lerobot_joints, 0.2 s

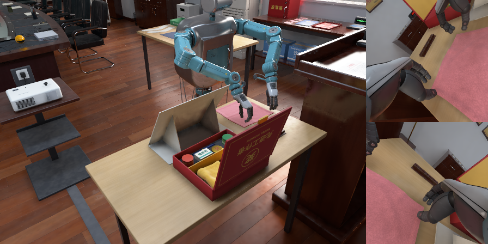R joints 101 41 -118 95 46 -53 86, 599 -230 49, 0 0 -100, 99 -14 0, 30, tips 15 24 124, 21 69 125, 4 69 125. L joints 98 8 -115 71 67 -37 51, 609 -23 48, 0 0 -100, -85 52 0, 30, tips 15 -24 124, 21 -69 125, 4 -69 125. Torso joints 258. Base. Camera 1433 -1270 854, -68 50 -53, 62 79 -5
{"right_j1.pos": 101.2, "right_j2.pos": 40.6, "right_j3.pos": -117.6, "right_j4.pos": 95.3, "right_j5.pos": 46.4, "right_j6.pos": -52.8, "right_j7.pos": 85.8, "right_grip.pos": 31, "right_thumb_x.pos": 15.4, "right_thumb_y.pos": 24.3, "right_thumb_z.pos": 124.2, "right_index_x.pos": 21.0, "right_index_y.pos": 69.3, "right_index_z.pos": 125.4, "right_middle_x.pos": 3.9, "right_middle_y.pos": 68.9, "right_middle_z.pos": 125.0, "left_j1.pos": 98.1, "left_j2.pos": 7.6, "left_j3.pos": -115.4, "left_j4.pos": 70.7, "left_j5.pos": 66.8, "left_j6.pos": -36.5, "left_j7.pos": 50.8, "left_grip.pos": 31, "left_thumb_x.pos": 15.2, "left_thumb_y.pos": -24.5, "left_thumb_z.pos": 124.3, "left_index_x.pos": 20.9, "left_index_y.pos": -69.3, "left_index_z.pos": 125.1, "left_middle_x.pos": 4.0, "left_middle_y.pos": -69.2, "left_middle_z.pos": 125.3, "t1.pos": 257.9, "forward.pos": 0.0, "left.pos": 0.0, "turn_left.pos": 0.0}

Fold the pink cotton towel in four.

{"right_j1.pos": 100.4, "right_j2.pos": 40.0, "right_j3.pos": -119.2, "right_j4.pos": 94.4, "right_j5.pos": 44.9, "right_j6.pos": -51.4, "right_j7.pos": 87.8, "right_grip.pos": 31, "right_thumb_x.pos": 15.5, "right_thumb_y.pos": 24.2, "right_thumb_z.pos": 124.2, "right_index_x.pos": 21.0, "right_index_y.pos": 69.4, "right_index_z.pos": 126.0, "right_middle_x.pos": 3.9, "right_middle_y.pos": 68.5, "right_middle_z.pos": 125.0, "left_j1.pos": 96.5, "left_j2.pos": 6.6, "left_j3.pos": -115.8, "left_j4.pos": 68.6, "left_j5.pos": 66.1, "left_j6.pos": -35.5, "left_j7.pos": 50.7, "left_grip.pos": 31, "left_thumb_x.pos": 14.9, "left_thumb_y.pos": -24.3, "left_thumb_z.pos": 124.1, "left_index_x.pos": 20.9, "left_index_y.pos": -69.0, "left_index_z.pos": 125.3, "left_middle_x.pos": 4.0, "left_middle_y.pos": -68.8, "left_middle_z.pos": 125.5, "t1.pos": 257.1, "forward.pos": 0.0, "left.pos": 0.0, "turn_left.pos": 0.0}
